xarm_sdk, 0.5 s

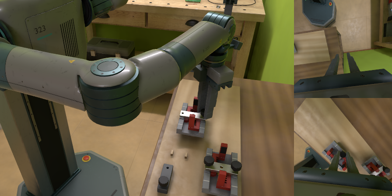R 575 116 85, 0 0 -100, 83 -56 0, 25. L 491 501 187, 0 0 -100, -29 96 0, 33. Base. Camera 767 -527 608, -42 69 -59, 85 52 -1
right.set_servo_cartesian([575.2, 116.3, 85.4, 180.0, 0.1, 55.7])
right.set_gripper_position(166)
left.set_servo_cartesian([490.5, 500.8, 186.6, -179.8, -0.3, -163.0])
left.set_gripper_position(217)
base.move(0.0, 0.0, 0.0)

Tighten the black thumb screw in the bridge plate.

right.set_servo_cartesian([575.6, 117.0, 85.2, 180.0, 0.2, 42.5])
right.set_gripper_position(146)
left.set_servo_cartesian([490.7, 500.7, 186.6, -179.8, -0.3, -163.0])
base.move(0.1, 0.2, 0.0)
